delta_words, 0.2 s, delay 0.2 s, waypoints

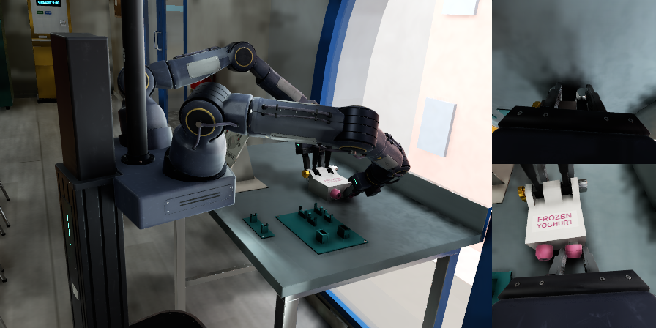R 364 538 1267, -31 72 63, 90 0 44, 31. L 268 528 1407, 17 93 -34, 90 0 44, 46. Base. Camera 563, 1 34 94, 100 -4 0

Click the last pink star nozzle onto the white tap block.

R right 1 up 1 near 4 tipaway 1 close 31 L right 3 near 7 cw 1 open 1 B500500500
